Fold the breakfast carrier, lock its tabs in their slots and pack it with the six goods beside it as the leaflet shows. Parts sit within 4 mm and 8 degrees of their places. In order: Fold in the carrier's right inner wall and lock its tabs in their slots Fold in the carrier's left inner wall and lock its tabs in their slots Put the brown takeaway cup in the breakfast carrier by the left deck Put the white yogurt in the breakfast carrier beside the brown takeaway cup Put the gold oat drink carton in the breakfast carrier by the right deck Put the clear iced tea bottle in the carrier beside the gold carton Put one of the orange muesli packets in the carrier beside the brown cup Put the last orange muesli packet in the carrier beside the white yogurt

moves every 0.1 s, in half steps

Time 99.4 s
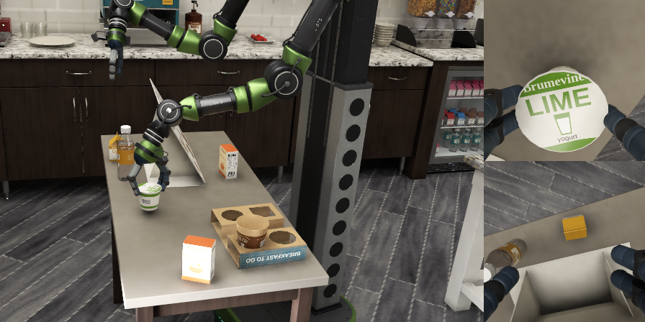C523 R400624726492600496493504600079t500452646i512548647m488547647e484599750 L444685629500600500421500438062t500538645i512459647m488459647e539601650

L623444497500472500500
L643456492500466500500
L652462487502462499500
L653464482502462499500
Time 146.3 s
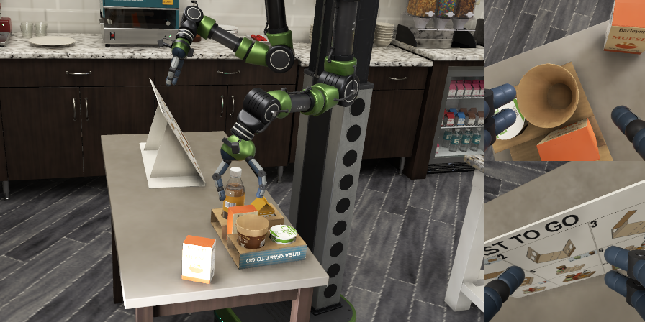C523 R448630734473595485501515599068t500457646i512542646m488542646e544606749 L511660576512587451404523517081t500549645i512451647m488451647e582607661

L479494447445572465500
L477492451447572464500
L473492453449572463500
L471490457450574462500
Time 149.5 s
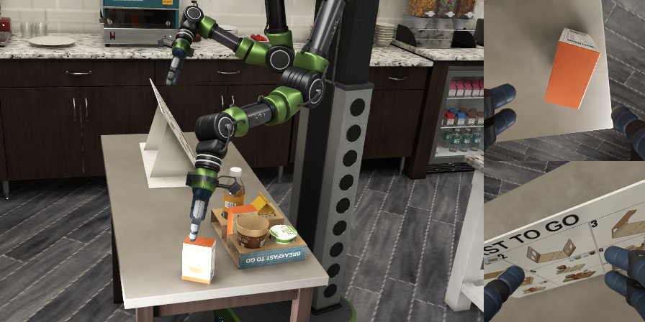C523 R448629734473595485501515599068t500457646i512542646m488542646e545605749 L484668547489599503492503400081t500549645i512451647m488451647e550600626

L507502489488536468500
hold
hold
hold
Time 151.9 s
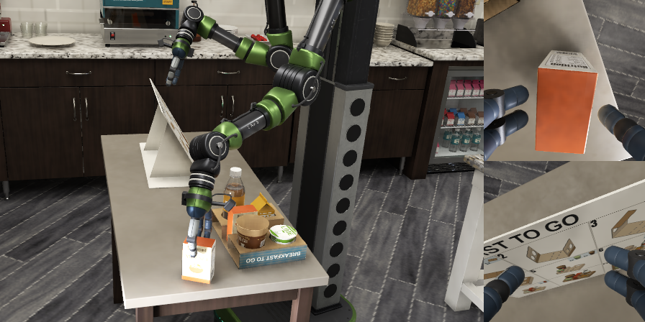C523 R448629734473595485501515599068t500457646i512542646m488542646e545605749 L485681546500600500479500402059t500537645i512462646m488462646e546597623

Lt500495501
Lt500495500i500505500m500505500
Lt500495500i500505500m500505500
Lt500495500i500505500m500505500
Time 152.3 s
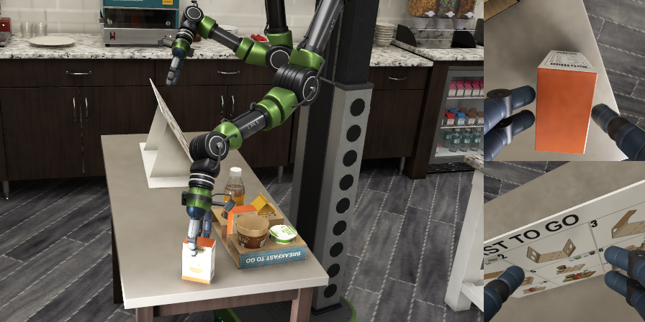C523 R448629734473595485501515599068t500457646i512542646m488542646e545605749 L485681546500600500479500402047t500532646i512467647m488467647e546597623

Lt500495500i500505500m500505500
Lt500495500i500505500m500505500
Lt500499500i500502500m500505500
Lt500493498i500505499m500505499
Lt500486495i500511497m500510497
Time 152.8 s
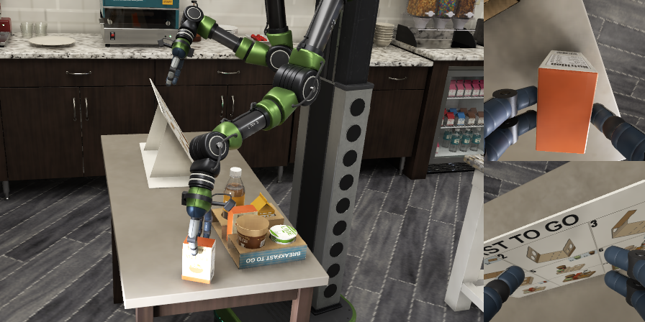C523 R448629734473595485501515599068t500457646i512542646m488542646e545605749 L485681546500600500479500402039t500528646i512472647m488472647e546597623

Lt500479492i500516495m500515495
Lt500481493
Lt500481494i500516496m500516496
Lt500482494
hold
L501492502
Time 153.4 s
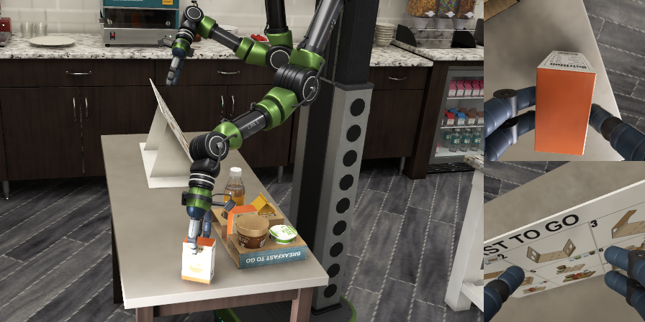C523 R448629734473595485501515599068t500457646i512542646m488542646e545605749 L485681546500600500479500402036t500525644i512472646m488472646e546597623

L501484502
L501454502
L501412502
L504374502
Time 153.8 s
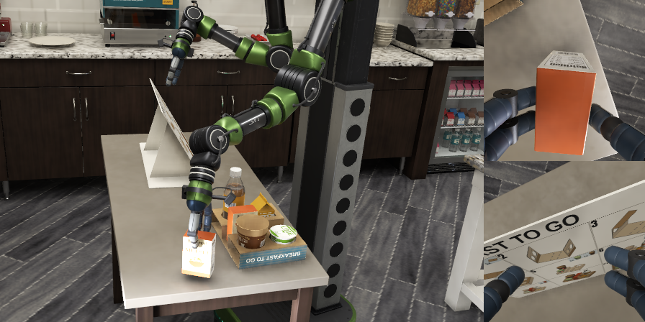C523 R448629734473595485501515599068t500457646i512542646m488542646e545605749 L485674546500600500479500402036t500525644i512472646m488472646e547598625

L509356508500498500500
L530370532500492500500
L557404564500482500500
L585444592502474499500
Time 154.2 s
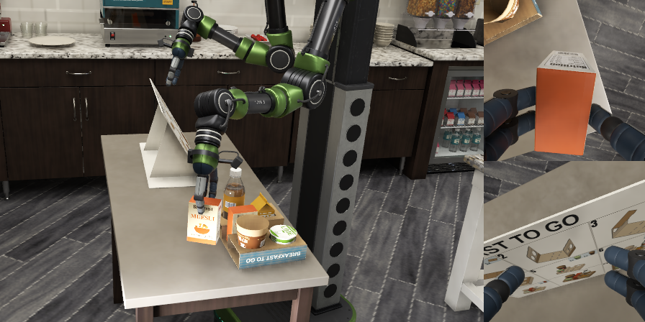C523 R448630734473595485501515599068t500457646i512542646m488542646e545605749 L489653550500600499483499401035t500525644i512472646m488473646e552602631

L601470608502468499500
L608484613502466499500
L610490617502464499500
L609492615502464499500
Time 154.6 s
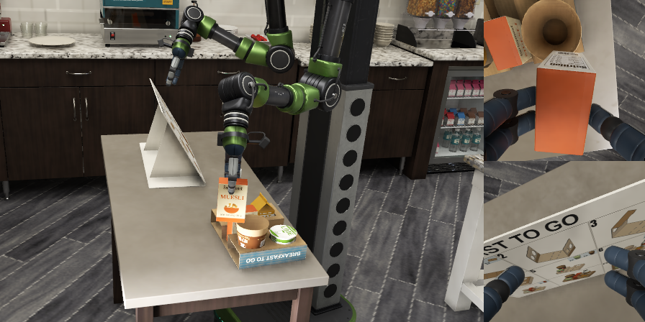C523 R448629734473595485501515599068t500457646i512542646m488542646e545605749 L506649569499600500502500400035t500525644i512472646m488473646e567607646

L609492615501464497500
L608494613501466497500
L606498612502466499500
L593520599502470499500
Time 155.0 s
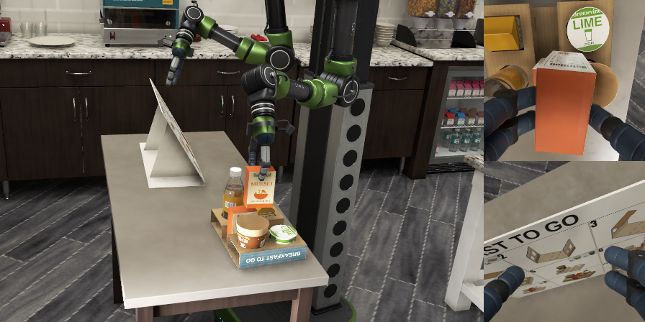C523 R448630734473595485501515599068t500457646i512542646m488542646e544606749 L524648588500600500522500402035t500525644i512472646m488473646e584607662

L573558576502476499500
L548584548
L524592526500492500500
L509572511
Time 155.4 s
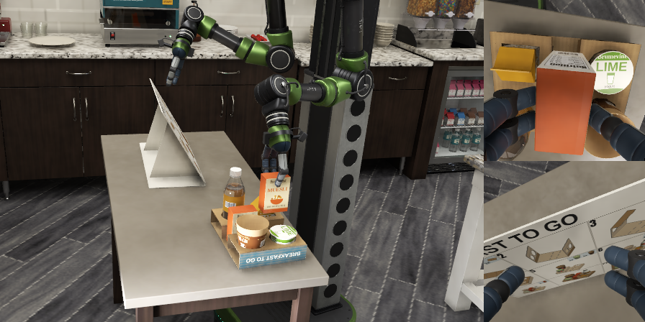C523 R448629734473595485501516599068t500457646i512542646m488542646e544606749 L534659598500600500532500405035t500525644i512472646m488473646e594605670

L502542503
L501516502500500500500
hold
L503500501
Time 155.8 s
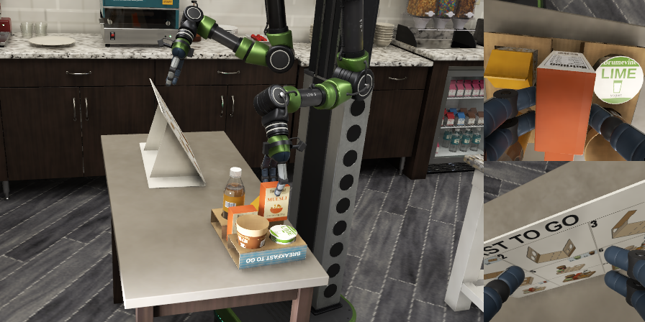C523 R448629734473595485501515599068t500457646i512542646m488542646e544606749 L534664598500600500533500406035t500525644i512472647m488473646e594605671

hold
L500502500
L499512498
L497524499
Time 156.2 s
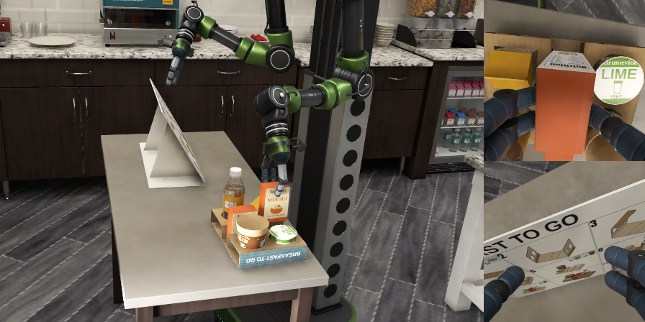C523 R448629734473595485501516599068t500457646i512542646m488542646e544606749 L534665598500600500533500406035t500525644i512472647m488473646e594605670

L499534498t500483495i500516495m500516495
L499542498
L502552499
L502558499
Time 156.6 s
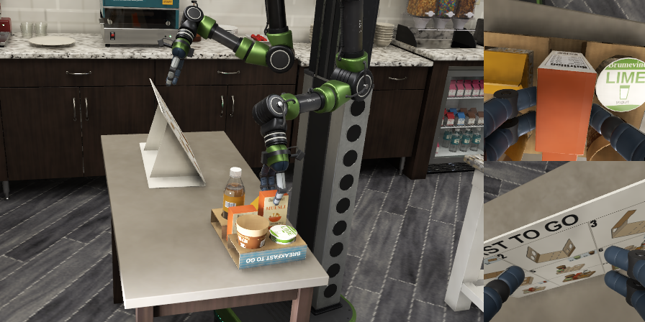C523 R448629734473595485501515599068t500457646i512542646m488542646e544606749 L533672598500600500533500406035t500525645i512473646m488473646e593605670

L503554501
L503542501
L501524502
L501510502
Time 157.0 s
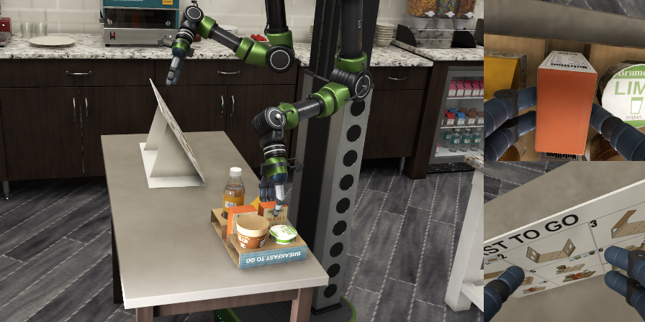C523 R448629734473595485501515599068t500457646i512542646m488542646e544606749 L534680597500600500533500406035t500526645i512473646m488473646e592605669

hold
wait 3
L502500499
L502502499
hold
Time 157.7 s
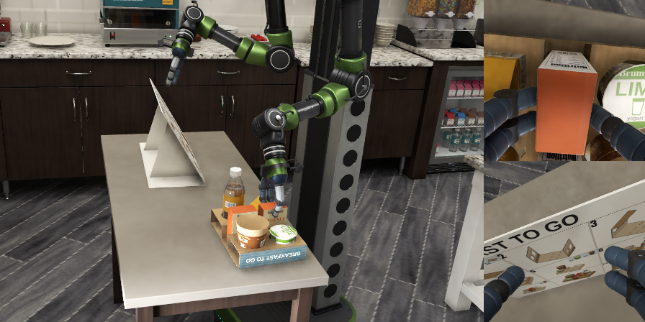C523 R448629734473595485501515599068t500457646i512542646m488542646e544606749 L534680597500600500533500406035t500526645i512473646m488473646e592605669

hold
L502498503
L502496503
L503498505
L502502503
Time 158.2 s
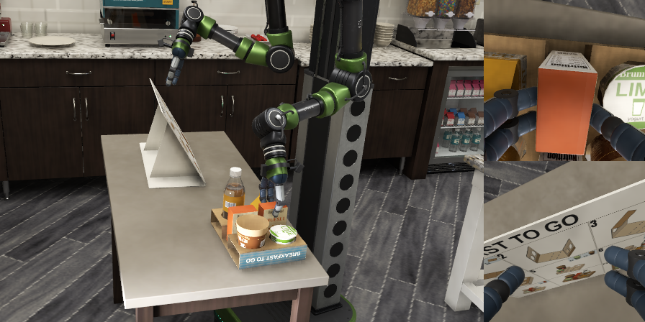C523 R448630734473595485501515599068t500457646i512542646m488542646e544606749 L534680598500600500533500406035t500526645i512473646m488473646e592605669

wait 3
Lt500491497i500508498m500508498
Lt500500501i500501500m500501500
Lt500501500i500498500m500498500
Lt500502500i500497500m500497500
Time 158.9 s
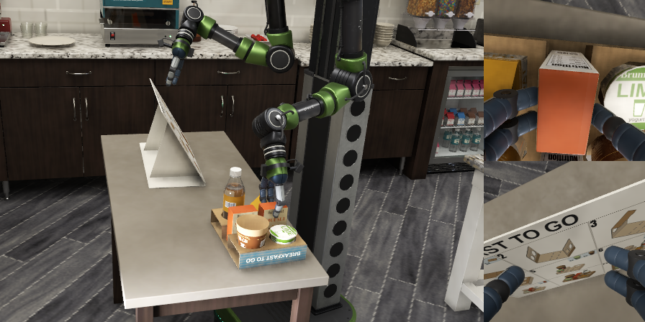C523 R448629734473595485501516599068t500457646i512542646m488542646e544606749 L534680598500600500533500406039t500528646i512472646m488472646e592605669

Lt500503499i500496500m500496500
Li500497500m500497500
hold
Lt500502500
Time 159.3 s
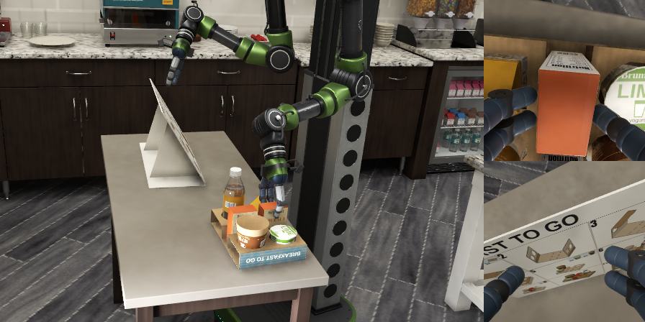C523 R448629734473595485501515599068t500457646i512542646m488542646e544606749 L534680598500600500533500406045t500531645i512469646m488469646e593605669

L503488501
L503470501t500502500
L504446502t500502501
L507424505
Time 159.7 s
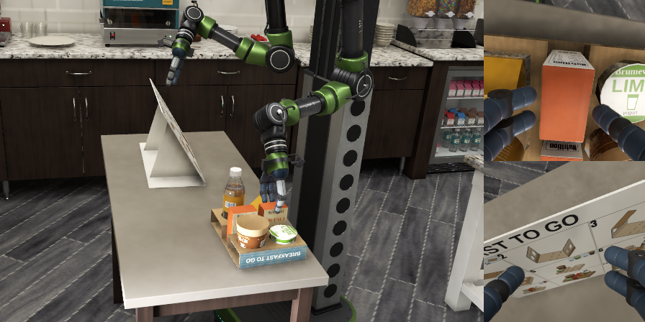C523 R448629734473595485501515599068t500457646i512542646m488542646e544606749 L534675598500600500533500406048t500533645i512468646m488468646e593605670

L522414515
L542416529
L561426546
L573436555
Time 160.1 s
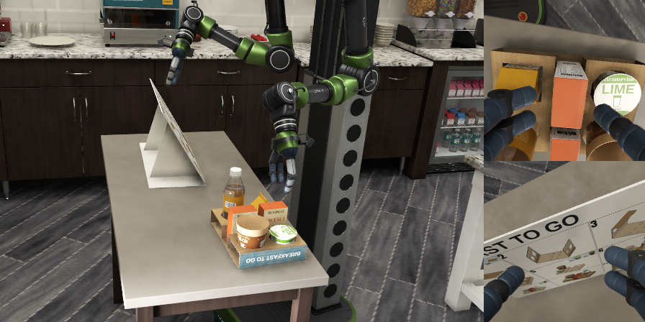C523 R448630734473595485501515599068t500457646i512542646m488542646e544606749 L541661603500600500533500406048t500534646i512468646m488468646e599602675

L575446554
L566454547
L549466534
hold
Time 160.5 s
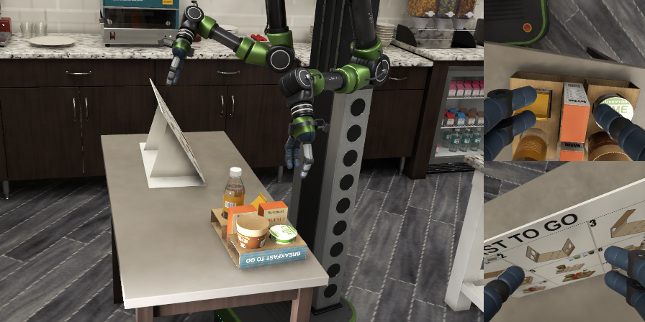C523 R448629734473595485501516599068t500457646i512542646m488542646e544606749 L551654610499600500533500406048t500534646i512468646m488468646e609596685

L511494507
hold
hold
hold
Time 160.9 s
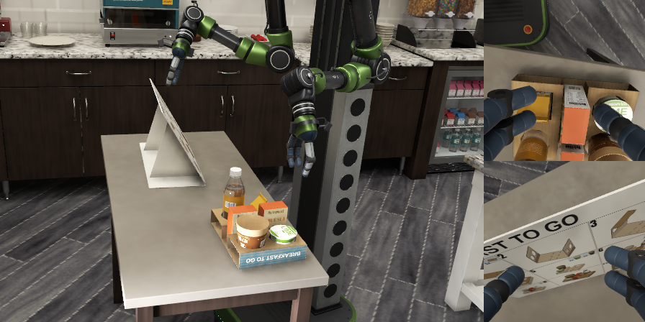C523 R448629734473595485501515599068t500457646i512542646m488542646e544606749 L552653611500600500533500406048t500534646i512468646m488468646e610595687

L497502495498480501500t500504500i500495501m500495501
L490504487498458504500t500512500i500487501m500487501
L482506480497434506500t500520500i500479500m500479500
L478508473496416509500t500523500i500477500m500477500
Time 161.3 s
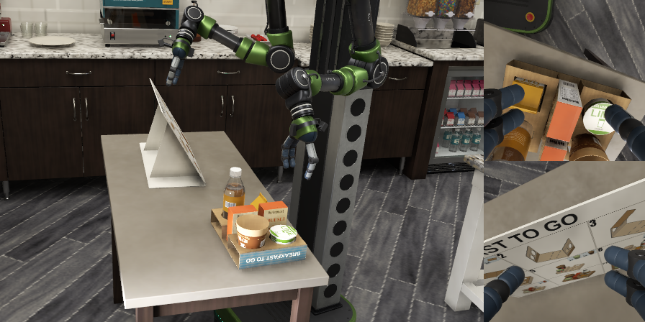C523 R448629734473595485501516599068t500457646i512542646m488542646e544606749 L550654609497600498556500417076t500547646i512454647m488454647e607598683

L476508470496406514500
L475510468493404520500
L475510468490406527500
L476510470487410533500
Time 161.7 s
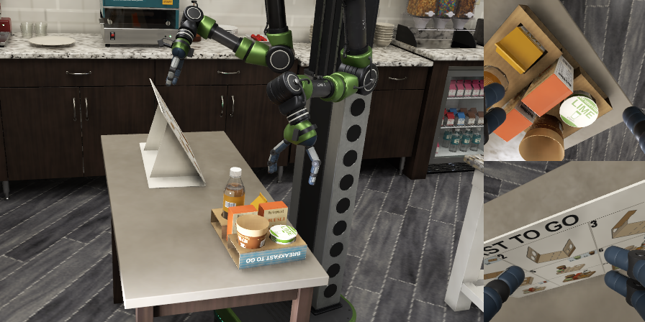C523 R448630734473595485501515599068t500457646i512542646m488542646e544606749 L546656603488599490591507459101t500560646i512442647m488442647e599602677

L479510471485410538500
L480510472487412542500
L478510473490410543500
L479508475494410542500
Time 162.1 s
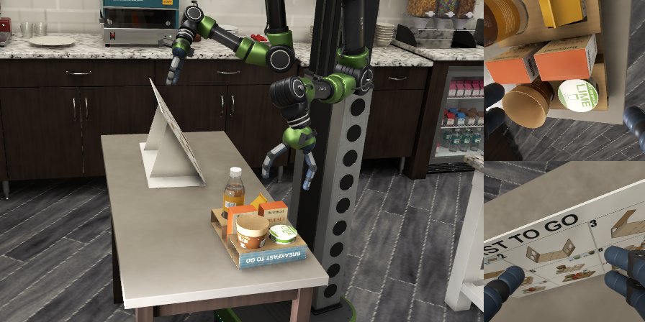C523 R448629734473595485501516599068t500457646i512542646m488542646e544606749 L541658598474593472595529508101t500560646i512441647m488442647e596603677

L482508476501410543500
L483508478506410543500
L483508478509410541500
L483508478513410539500
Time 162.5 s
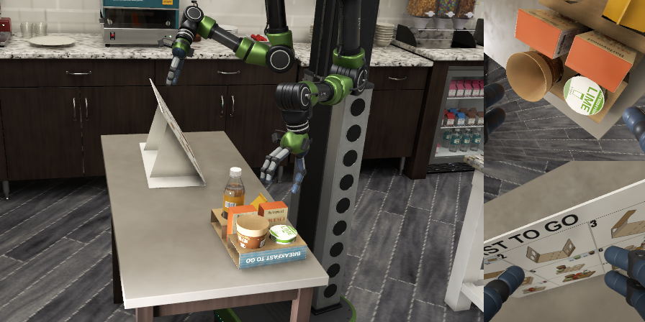C523 R448629734473595485501515599068t500457646i512542646m488542646e544606749 L538659594471587460568548554101t500560646i512441647m488442647e592604678

L483506478516410537500
L481506479522408534500
L480506477526408529500
L480506477531410526500
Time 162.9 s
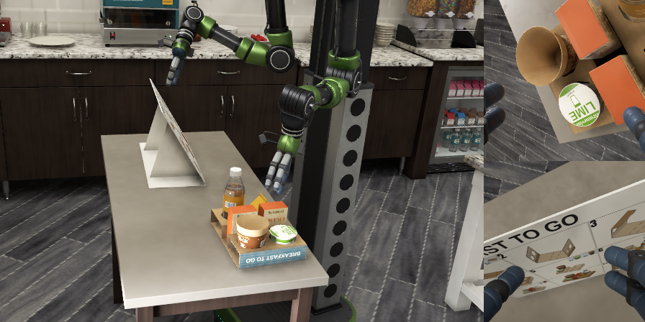C523 R448629734473595485501516599068t500457646i512542646m488542646e544606749 L535660590477587456520548585101t500560646i512441647m488442647e587605675

L481508474534410524500
L481506474538410522500
L480506472540410518500
L477506472542412513500
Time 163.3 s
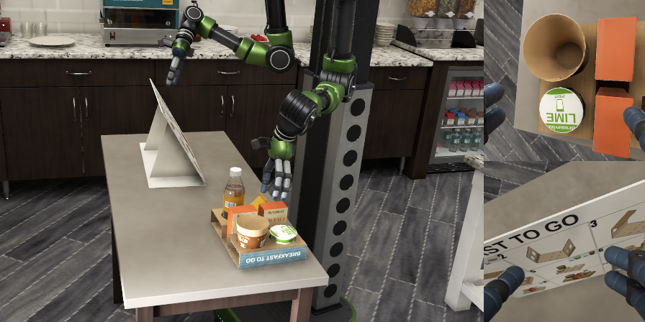C523 R448629734473595485501516599068t500457646i512542646m488542646e544606749 L531662586487593467467528590102t500560646i512441647m488442647e582607667

L476508470543412507500
L474508467544412505500
L473508465542410501500
L472508463538408501500
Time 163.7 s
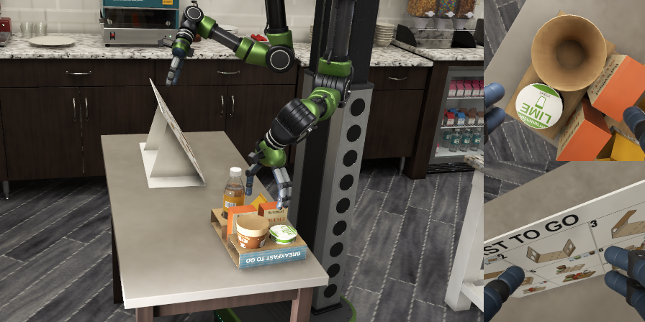C523 R448629734473595485501515599068t500457646i512542646m488542646e544606749 L527664580498599488424506565102t500560646i512441647m488442647e576608656

L471510466531406501500
L473510469522404501500
L476508470513402502500
L478508473504404502500
